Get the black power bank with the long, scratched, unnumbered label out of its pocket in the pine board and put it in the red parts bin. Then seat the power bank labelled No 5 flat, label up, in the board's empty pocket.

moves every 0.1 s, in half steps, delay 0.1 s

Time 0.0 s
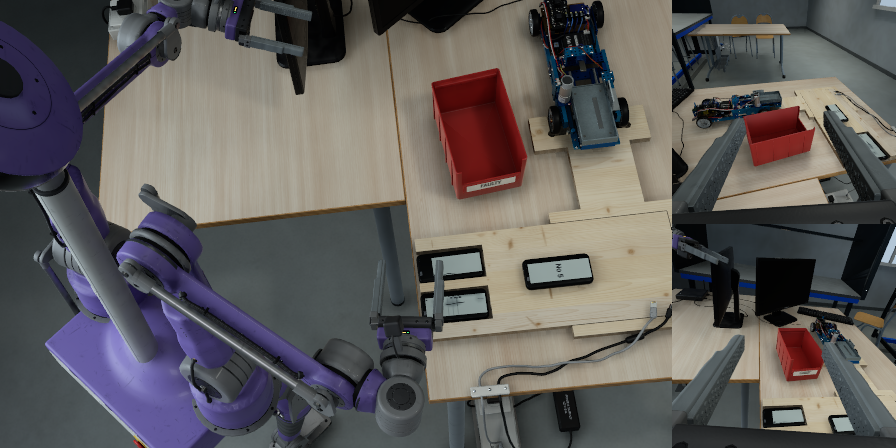C563 R500823392509518598600495492080e411778380 L455827512595527484486489402080e355778433

hold
R500504500 L500498500
R498512499e498510499 Le497510495
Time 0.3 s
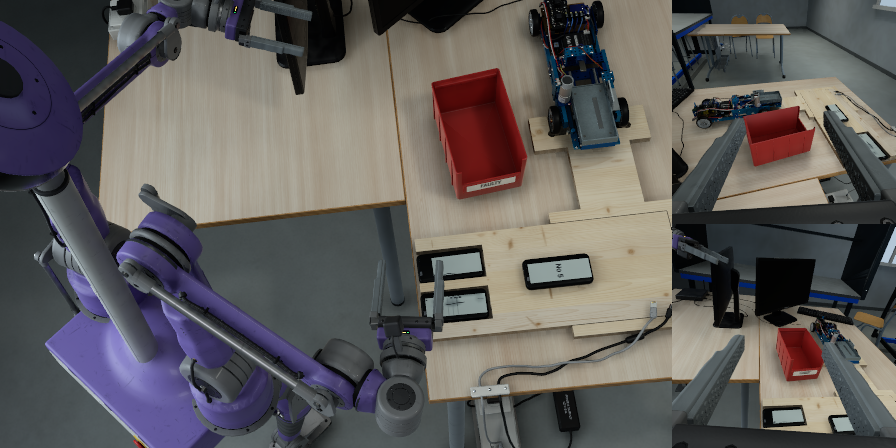C563 R499824392509518598600495492080e411778380 L455826512595527484486489402080e355778433

R498520499e496524499 L500498500e496522492
R499526497e494534498 Le495532490
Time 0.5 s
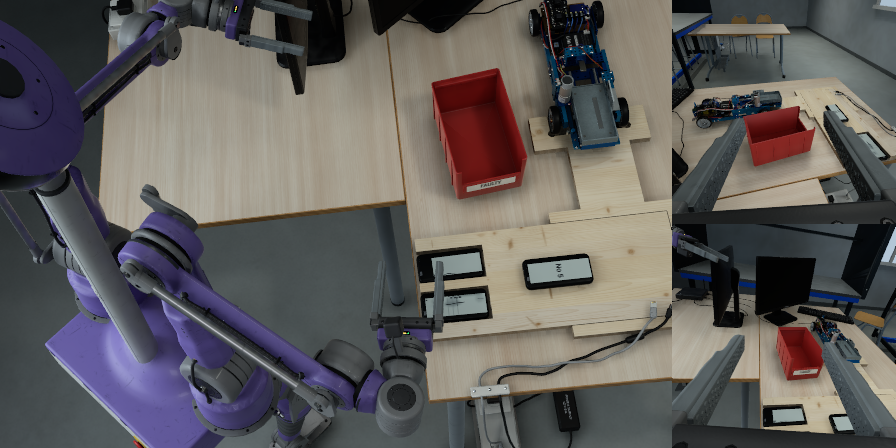C563 R499826392509518598600495492080e411781380 L455827512595527484486489402080e354780432

R499528497500500500500e494538498 Le493536489
R500532500e494540498 Le495540490
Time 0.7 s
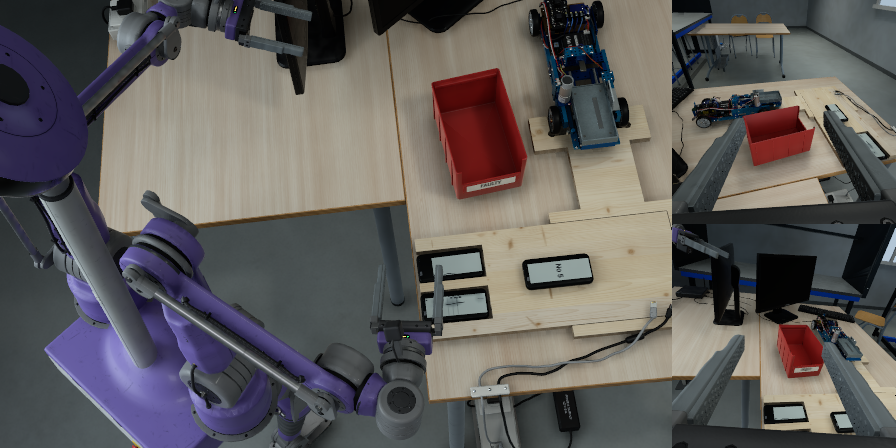C563 R499830391508518598600495492080e410785379 L455826512595527484486489402080e354784431

R501534503e494540498 Le494540492
R502532501e497536497 Le496536492
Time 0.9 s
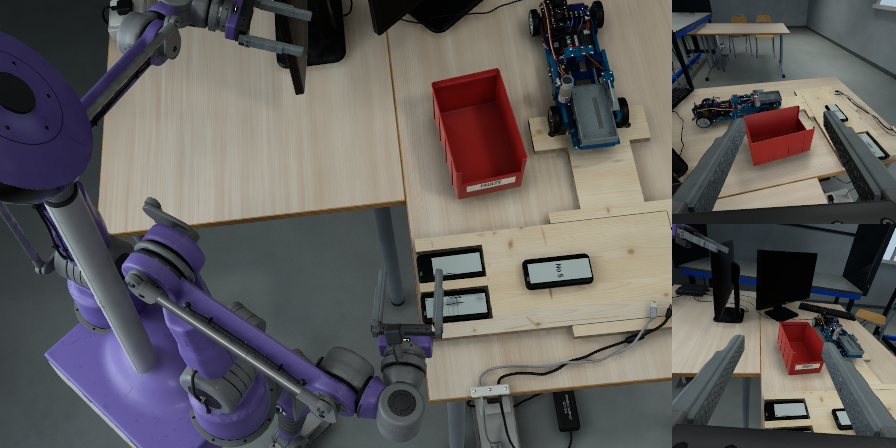C563 R499834391508518598600495492080e410789379 L455826512595527484486489402080e353788430

R502528501e499532497 L500500500e497530495
R502522501e498524499 L500502500e497524495
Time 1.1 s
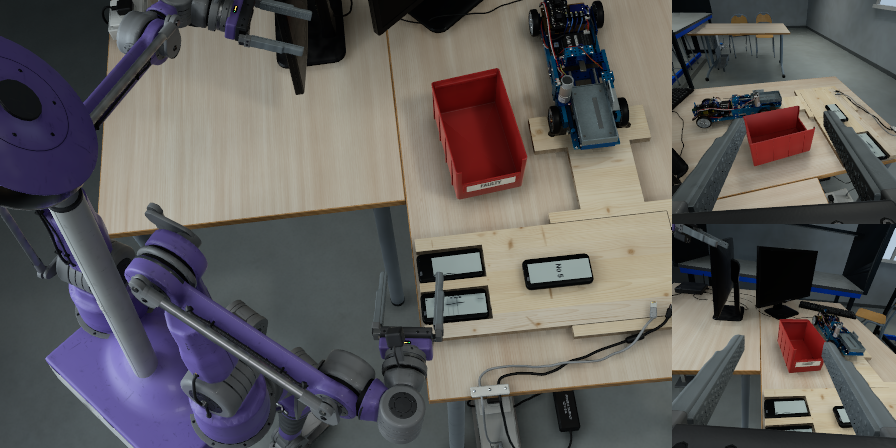C563 R499837391509518598600495492080e410793379 L455826512595527484486489402080e353792429

R501514503e498516499 Le499516497
hold
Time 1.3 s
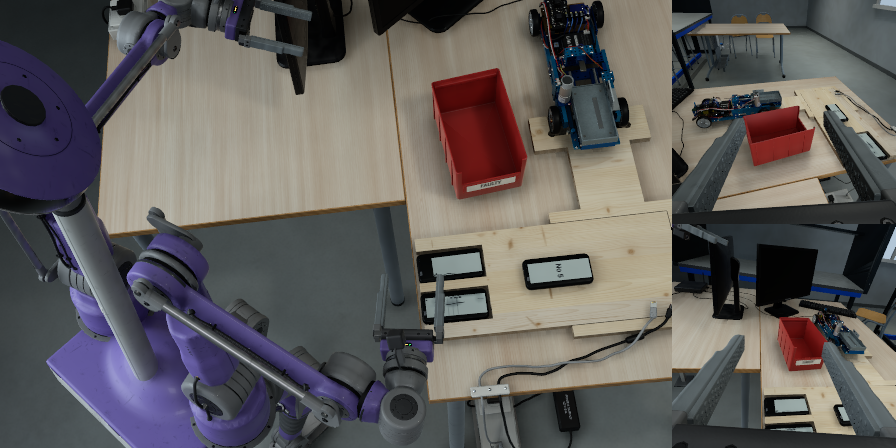C563 R500838392509518598600495492080e409795379 L455826512595527484486489402080e353794429

R500502500
hold
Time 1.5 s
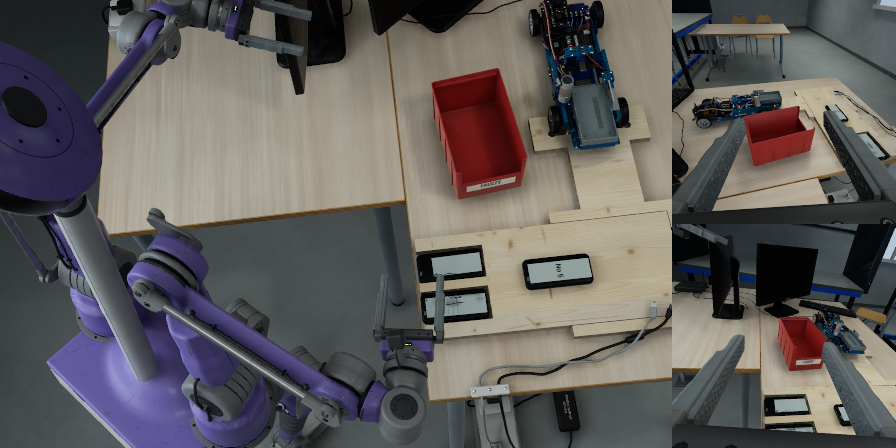C563 R500838392509518598600495492080e409795379 L455826512595527484486489402080e353794429

hold
hold
R498516506492494491460
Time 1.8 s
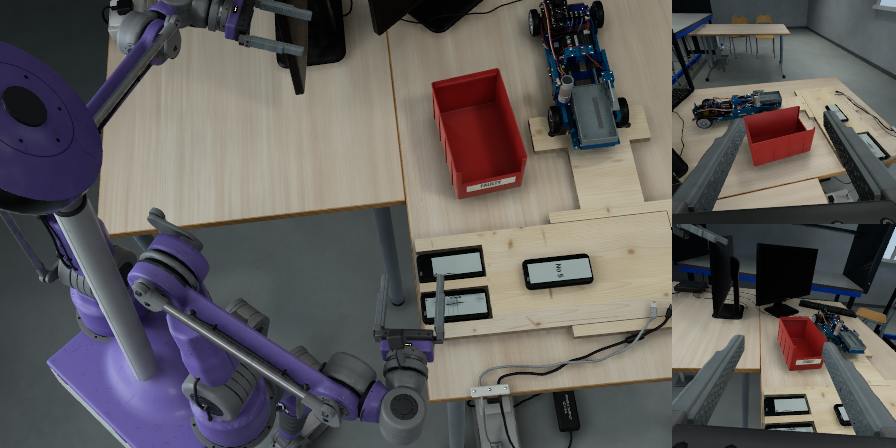C563 R500838392509518598600495492080e409795379 L455827512595527484486489402080e353794429

R495532515483488482460
R494552525471480472460
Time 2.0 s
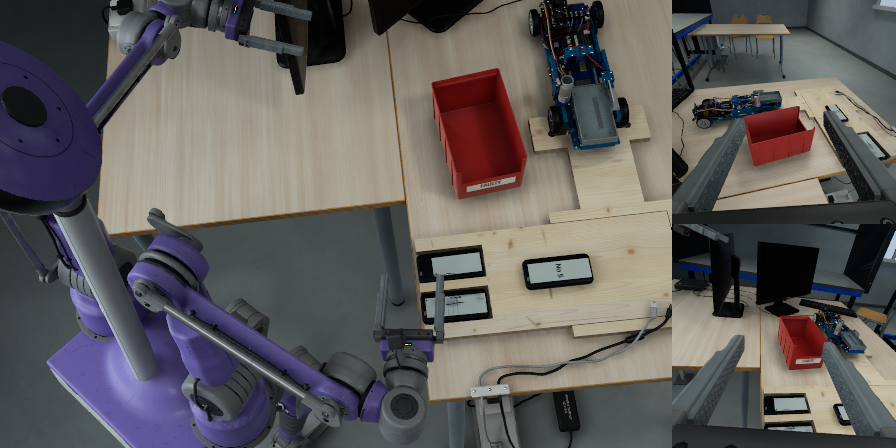C563 R499841393506522597599491496080e409795378 L455826512595527484486489402080e353794429

R492570531461472464500
R493582534455470458500
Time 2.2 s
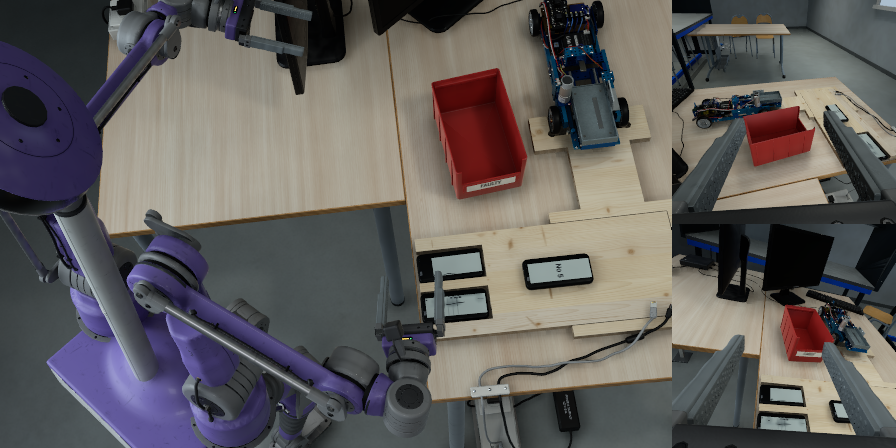C563 R499847396501533594598479506080e409795378 L455827512595527484486489402080e353794429

R495588534453468455500
R498588533453468457460
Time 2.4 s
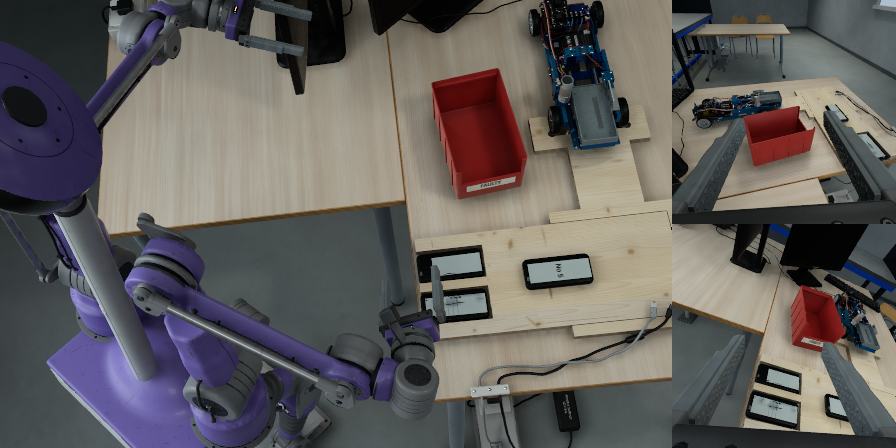C563 R498856399497548588591466522065e407794377 L455827512595527484486489402080e353794429

R501588530453470457473
R505584525453470455500
